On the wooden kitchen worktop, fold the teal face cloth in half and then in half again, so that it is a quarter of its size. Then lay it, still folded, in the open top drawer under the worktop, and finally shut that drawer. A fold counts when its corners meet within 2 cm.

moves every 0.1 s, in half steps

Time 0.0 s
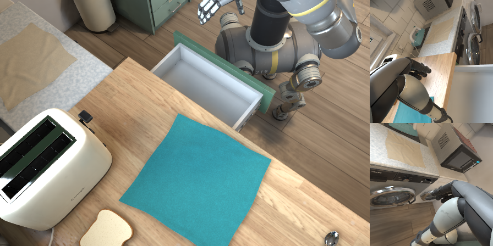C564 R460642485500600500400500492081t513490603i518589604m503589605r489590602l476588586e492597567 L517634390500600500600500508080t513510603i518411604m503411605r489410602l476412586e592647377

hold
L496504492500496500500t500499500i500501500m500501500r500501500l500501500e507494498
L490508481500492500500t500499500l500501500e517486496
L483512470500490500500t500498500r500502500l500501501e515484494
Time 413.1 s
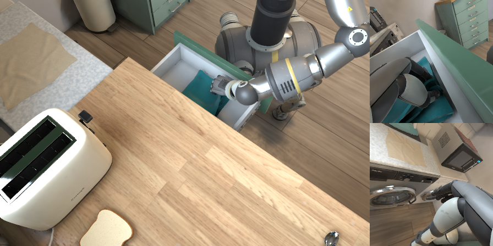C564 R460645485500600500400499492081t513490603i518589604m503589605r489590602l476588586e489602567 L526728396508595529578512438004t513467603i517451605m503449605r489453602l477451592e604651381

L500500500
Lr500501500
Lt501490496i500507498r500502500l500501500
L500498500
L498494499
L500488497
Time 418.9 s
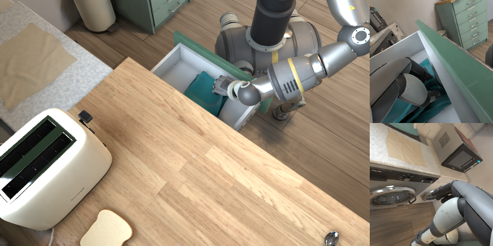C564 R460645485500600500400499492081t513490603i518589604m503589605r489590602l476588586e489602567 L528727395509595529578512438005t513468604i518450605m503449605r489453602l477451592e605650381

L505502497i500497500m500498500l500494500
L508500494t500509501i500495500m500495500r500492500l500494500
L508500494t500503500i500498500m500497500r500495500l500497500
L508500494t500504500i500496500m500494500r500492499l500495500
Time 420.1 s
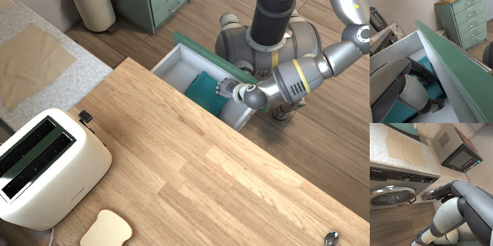C564 R460645485500600500400500492081t513490603i518589604m503589605r489590602l476588586e489602567 L531727392509595529578512438036t513485604i518436605m504436605r489436602l477434592e608649381

L500494500
L497490500
L496490499m500499500e498488493
L497490497
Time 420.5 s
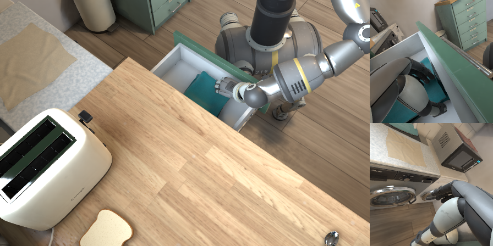C564 R460645485500600500400499492081t513490603i518589604m503589605r489590602l476588586e489602567 L531725391509595529578512438049t513491604i518430605m503430605r489430602l477427592e608648381

L497490497
L498488496
L498488496
L498490496
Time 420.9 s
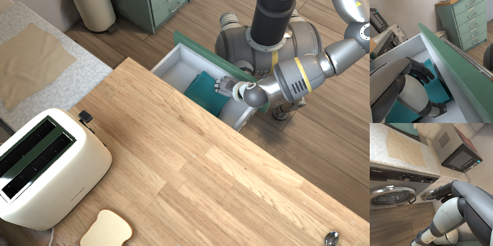C564 R460645485499600500400499492081t513490603i518589604m503589605r489590602l476588586e489602567 L531723391509595529578512438049t513492604i518430605m503430605r489430602l477427592e608646380

L498490496
L498490496
L498490493
L498490493
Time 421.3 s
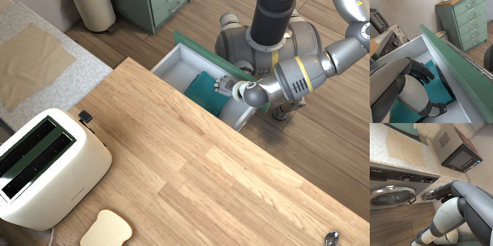C564 R460645485499600500400499492081t513490603i518589604m503589605r489590602l476588586e489602567 L530721390509595529578512438049t513492604i518430605m503430605r489430602l477427592e608645380

L496490492
L498492493
L498492493
L498492496
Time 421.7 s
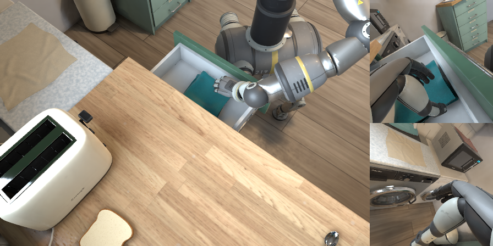C564 R460645485500600500400500492081t513490603i518589604m503589605r489590602l476588586e489602567 L530719388509595529578512438049t513492604i518430605m503430605r489430602l477427592e608644379

hold
hold
hold
L492500506497500500500i500501500l500501500
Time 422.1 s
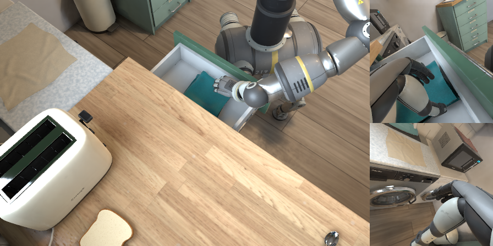C564 R460645485500600500400499492081t513490603i518589604m503589605r489590602l476588586e489602567 L529718388509595529578511438049t513492604i518430605m503430605r489430602l477427592e608644379

L484498516496500499500t500499500r500501500
L478498520496500499500m500501500
L478500520494502500500i500501500l500501500e482488490
L478500520494502500500t500499500m500501500
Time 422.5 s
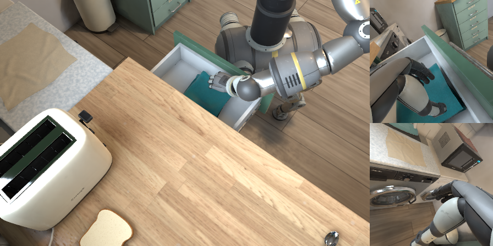C564 R460645485499600500400499492081t513490603i518589604m503589605r489590602l476588586e489601567 L525718392509597525577509437048t513491604i518431605m503430605r489430602l477429592e605643378

L478500520494500498500t500499500i500501500m500502500r500501500
L476502522494500498500t500496500i500502500m500501500
L471502522494502500500t500499500i500501500m500501500r500501500
L472502524494502500500t500496500i500502500m500501500r500501500l499501500
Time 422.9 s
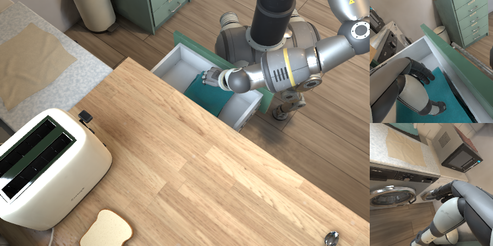C564 R460645485500600500400500492081t513490603i518589604m503589605r489590602l476588586e490601567 L519718397510597520577505436044t513489604i518432605m503431605r489431602l477429592e600641375

L475500523494500498500t499500500i500501500r500501500
L474500525493500499500t499500500m500501500r500501500
L471504528493502499500m500501500r500501500l500501500e465490489
L470506530493502499500m500501500r500501500e462494489
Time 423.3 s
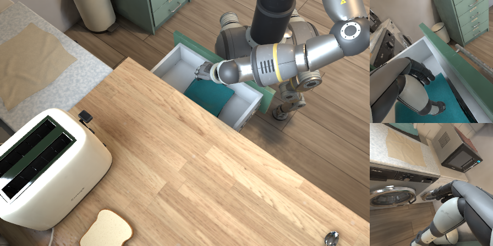C564 R460645485499600500400499492081t513490603i518589604m503589605r489590602l476588586e490601567 L514719402512598515576501435043t512488604i518433605m503433605r489432602l477431592e594639373

L470508530493500499500t500499500i500501500m500502500r500502500
L473510529494500500500t501495500i500502500r500501500l500501500
L474510525494500500500t501499500i500501500r500501500
L482514521496500499500i500501500l500501500
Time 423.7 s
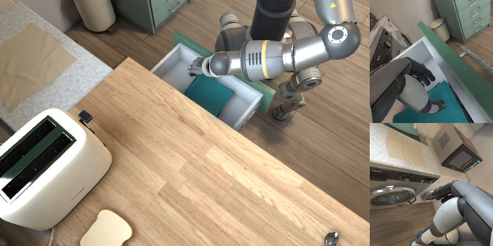C564 R460645485499600500400499492081t513490603i518589604m503589605r489590602l476588586e489601567 L508721408512599511576498435039t513486604i518434605m503434605r489433602l477432592e588642373

L484516516497500497500t500501500r500501500l500501500
L491518511497502497500
L496522507
L500528503498500499500
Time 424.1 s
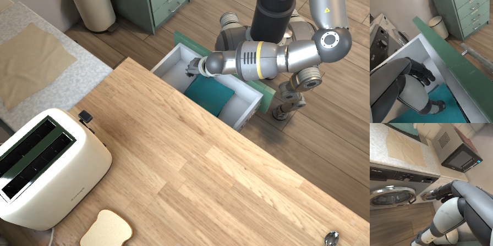C564 R460645485499600500400499492081t513490603i518589604m503589605r489590602l476588586e489601567 L506725410513599509576496435039t513487604i518435605m503434605r489434602l477432592e586648375

L502530501t500499500i500502500m500502500r500502500l500501500
L501518498498500499500t500497500m500501500l500502500
L503506497t500492499i500504499m500502499r500506500l500506500
L504500495t500498500i500502500m500503500r500503500l500502500
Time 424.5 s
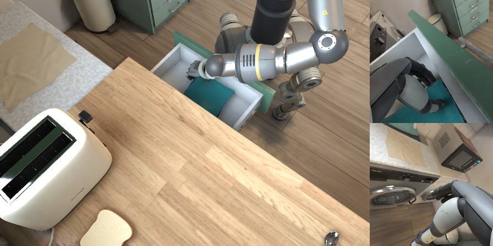C564 R460645485500600500400499492081t513490603i518589604m503589605r489590602l476588586e489601567 L507729409514599508576494435033t513483604i518438605m503436605r489438602l477436592e585651376

L504502495t500498500m500501500r500504500l500504500
L504500495t500493499i500504500m500502500r500504500l500504500
L507500495t501487497i500508499m500504499l500505500
L505500497t501486497i500508499m500505499r500504500l500504500
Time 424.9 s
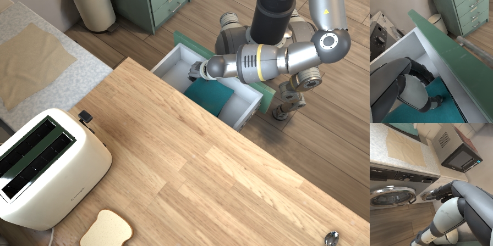C564 R460645485500600500400500492081t513490603i518589604m503589605r489590602l476588586e489601567 L508729408514599508576495435021t513475603i518443605m503440605r489442602l477441592e586649376

L504502498t501489497i500507498m500505499r500503500l500504500
Li500505499m500504500r500504500l500504500
Lt500495499i500504499m500504500r500504500l500504500
hold
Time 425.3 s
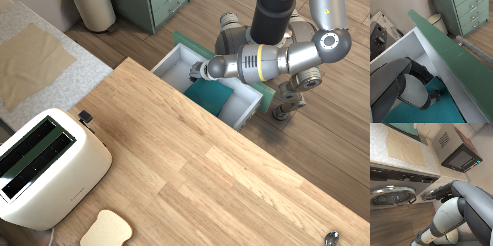C564 R460645485500600500400500492081t513490603i518589604m503589605r489590602l476588586e489601567 L508729408514599508576495435010t514468601i518448604m503444604r489446602l477445592e586649376

Li500503500m500503500r500503500l500502500
Lt500499500i500501500r500503500l500502500
Lt499501501i500500501m500501500l500502500
Lt499502501r500502500l500502500
Lt499503501r500502500
Lt499503501r500502500l500502500
Li500499500
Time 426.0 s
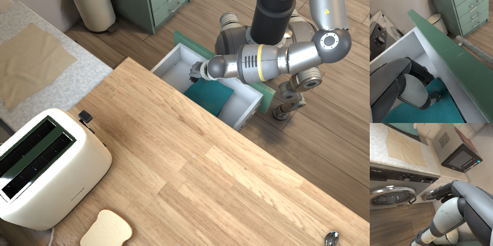C564 R460645485500600500400499492081t513490603i518589604m503589605r489590602l476588586e489601567 L508729408514599508576495435011t513471603i518449605m503446604r489450603l477449592e586649376

Lt500503501m500500501
hold
hold
Lr500501499
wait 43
L501498498t499502500
L503496497t499501501i500499501m500501500r500497500l500497500
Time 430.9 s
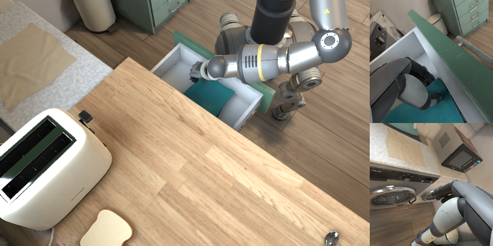C564 R460645485500600500400500492081t513490603i518589604m503589605r489590602l476588586e489601567 L509728408514599508576494435014t513474604i518448605m503446605r489451602l477450592e586649376

L503496497t499500500r500498500l500498500
L503496497t500494498i500502499m500502499r500501500l500501500
Lt501487496i499507498m500504499r500503500
L501498498t501486496i499507498
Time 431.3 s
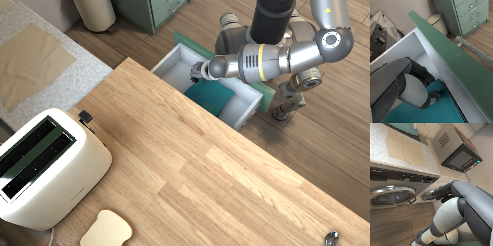C564 R460645485500600500400499492081t513490603i518589604m503589605r489590602l476588586e489601567 L509728408514599508576495435005t513468602i517450604m503449605r489451602l477450592e587648375

Lt501490497
Lm500503499r500501500l500501500
Lt501492497i500506498r500502500
Lt501491497l500501500
Lm500503499l500501500
hold
Ll500501500
L501498498r500501500
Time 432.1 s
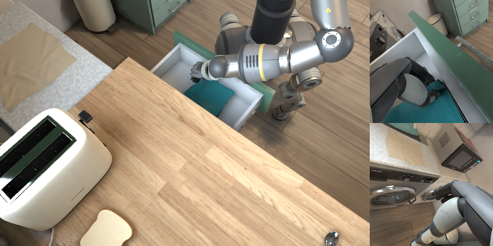C564 R460645485500600500400499492081t513490603i518589604m503589605r489590602l476588586e489601567 L509728407514599508576495435003t513466603i517450604m503450605r489453602l477452592e587647375

L501496498
L501490496
L501486493t501491497
L501480490i500506498m500503499
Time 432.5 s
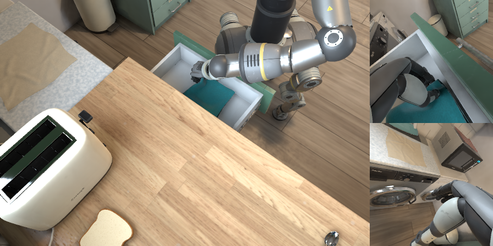C564 R460645485500600500400499492081t513490603i518589604m503589605r489590602l476588586e489601567 L509725406514599508576495435003t513466603i517450604m503450604r489454602l477452592e587645374

L500476487
L500476484l500501500
L499476483i500507498
L499476483t501491496m501503499r500501500
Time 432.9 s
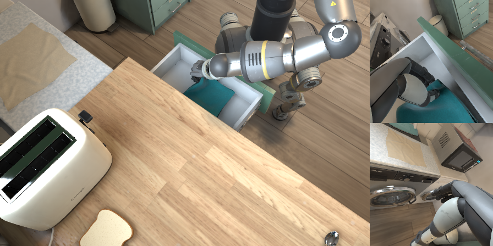C564 R460645485500600500400499492081t513490603i518589604m503589605r489590602l476588586e489601567 L509720403514599508576495435003t513466603i518450605m503451604r489454602l477453592e587640372

L494476485
L495482488
L495486491
L500492494
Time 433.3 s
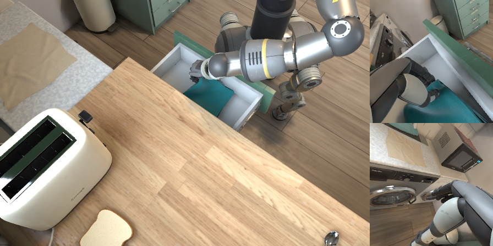C564 R460645485500600500400500492081t513490603i518589604m503589605r489590602l476588586e489601567 L508716401514599508576495435002t513466603i518450605m504452604r489455602l477453592e586636371

L500496497
hold
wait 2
L500502503
L500506506
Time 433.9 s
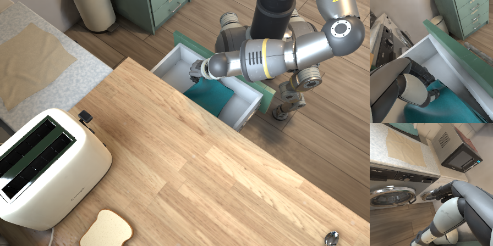C564 R460645485500600500400499492081t513490603i518589604m503589605r489590602l476588586e489601567 L508716401514599508576495435002t513466603i518450605m504452604r489455602l477453592e586636371

L502510507
L502510507
L503510505
L503510505
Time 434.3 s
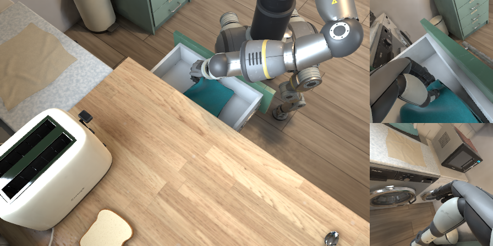C564 R460645485500600500400499492081t513490603i518589604m503589605r489590602l476588586e489601567 L509719402514599508576495435002t513466603i518450605m504452604r489455602l477453592e587638372

L502510507
L499508507
L499508507
L500510506
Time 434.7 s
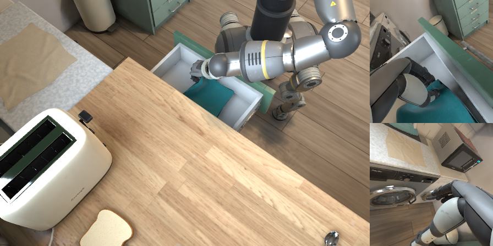C564 R460645485500600500400499492081t513490603i518589604m503589605r489590602l476588586e489601567 L509720404514599508576495435002t513466603i518451605m504452604r489455602l477453592e587640372

L500510506
L499510507
L499510507
L500510506
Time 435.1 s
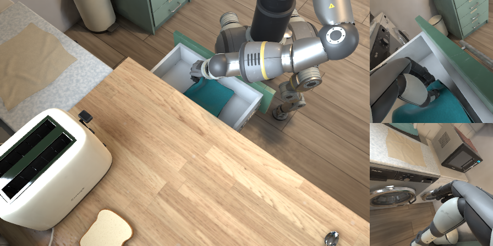C564 R460645485500600500400499492081t513490603i518589604m503589605r489590602l476588586e489601567 L509723405514599508576495435002t513466603i518451605m504452604r489455602l477453592e587642373

L499510504
L498510506
L498510506
L499510507
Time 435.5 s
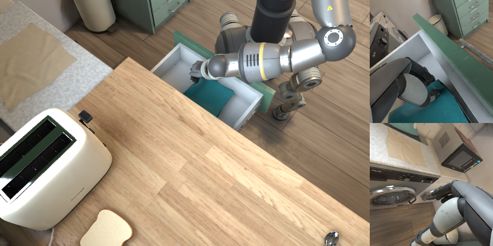C564 R460645485500600500400499492081t513490603i518589604m503589605r489590602l476588586e489601567 L509725406514599508576495435002t513466603i518451605m504452604r489455602l477453592e587645374

L499510507
L499510504
L499510504
L500510506
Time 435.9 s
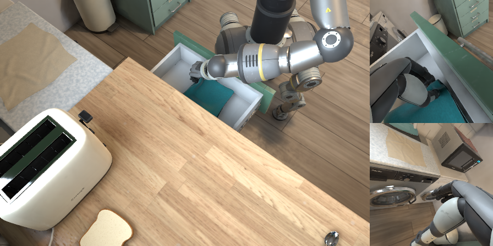C564 R460645485500600500400499492081t513490603i518589604m503589605r489590602l476588586e489601567 L508727407514599508576495435002t513466603i518451605m504452604r489455602l477453592e587647375

L502508504
L499506502t500494498i499505499m500501500r500499500l499499500
L497504503t500502501i499500500m500498501r500495500l499495500
L496502505t499508502i500496501m500495501r500491500l500495500
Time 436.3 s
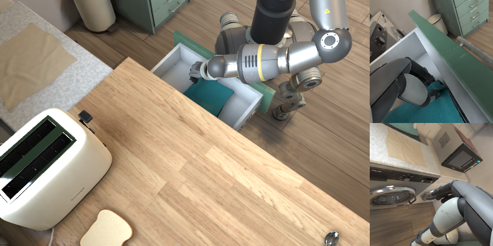C564 R460645485500600500400499492081t513490603i518589604m503589605r489590602l476588586e489601567 L508728408514599508576495435004t513467603i517450605m504450605r489452602l477450592e586649376

L496502505i500498500m500497500r500494500l500494500
L495502506t500510501i500495500m500494500r500494500l500493500
L493502505t500506501i500499500m500499500r500499500l500497500
L493500505t500508500i500496500m500497500r500496500l500496500
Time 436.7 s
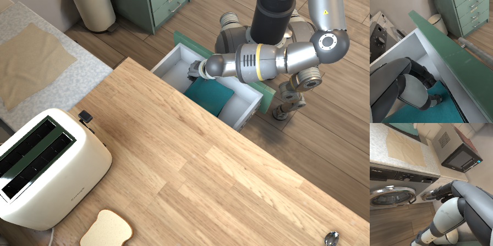C564 R460645485500600500400499492081t513490603i518589604m503589605r489590602l476588586e489601567 L507728409514599508576495435017t513476605i517446605m504446605r489446602l477444592e586650376

L493500505i500499500r500498500l500498500
L492500506t500508500i500495500m500495500r500495500l500495500
L492498506t500504500i500498500m500498500r500498500l500498500
L493496505t500506500i500495500m500496500r500495500l500495500
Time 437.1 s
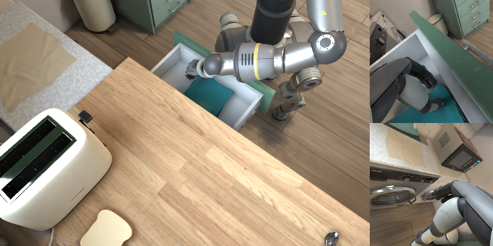C564 R460645485500600500400500492081t513490603i518589604m503589605r489590602l476588586e489601567 L505728410514599508576494435028t513483605i518442605m504442605r489442602l477440592e585651377

L493496505t500504500i500498500r500497500l500497500
L496494505t500504500i500495500m500494500r500495500l500495500
L499492502t500503500i500493500m500493500r500493500l500493500
L501490498
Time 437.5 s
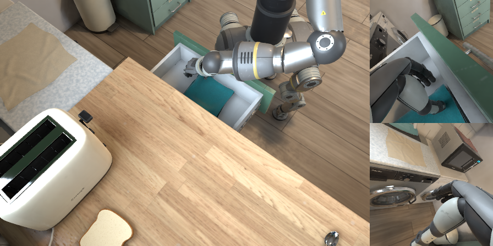C564 R460645485500600500400499492081t513490603i518589604m503589605r489590602l476588586e489601567 L505726411514599508576495435039t512488604i518436605m504435605r489435602l477433592e584651377

L500490497t500501500
L500488497
L500488497
L498488496
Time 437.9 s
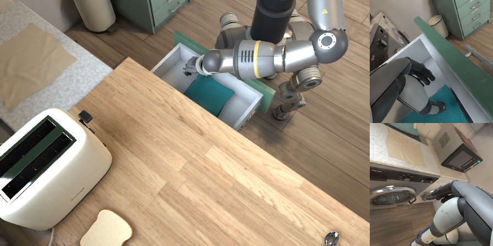C564 R460645485500600500400499492081t513490603i518589604m503589605r489590602l476588586e489601567 L505724410514599508576495435042t512488604i518433605m504434605r489433602l477431592e584649376

L498490493
L498490493
L498490493
L498490493
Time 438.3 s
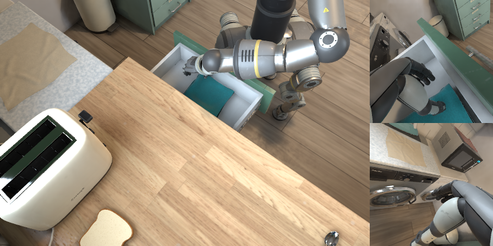C564 R460645485500600500400499492081t513490603i518589604m503589605r489590602l476588586e489601567 L504722409514599508576495435042t512488604i518433605m504434605r489433602l477431592e584647375

L495492493
hold
hold
hold
L501502498i500499500m500499500
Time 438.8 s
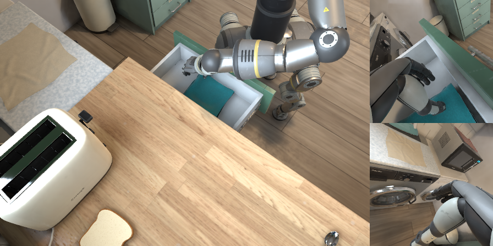C564 R460645485500600500400499492081t513490603i518589604m503589605r489590602l476588586e489601567 L504721408514599508576495435042t512488604i518433605m504434605r489433602l477431592e584647375

L501506498497500503500
L502510501496502505500r500499500
L503512503496502505500t500501500l500499500
L503512503496500505500
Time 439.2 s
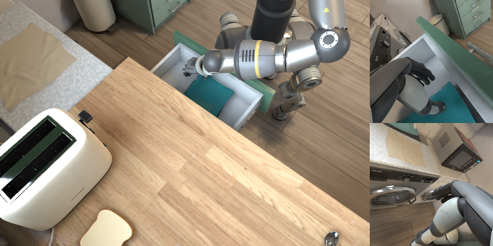C564 R460645485500600500400500492081t513490603i518589604m503589605r489590602l476588586e489601567 L504723408511599506576495435043t512489604i518433605m504433605r489432602l477430592e585647375

L504510501496500505500
L503510503496500502500
L503510503495500503500
L503512503
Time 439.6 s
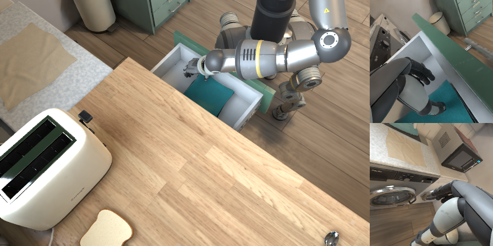C564 R460645485500600500400500492081t513490603i518589604m503589605r489590602l476588586e489601567 L505725409509600502576495435044t512489604i518433605m504433605r489432602l477430592e585648375

L504514501496500502500
L503514500t500499500i500501500r500501500l500501500
L502510501497500500500
L503508500497500500500r500503500l500502500
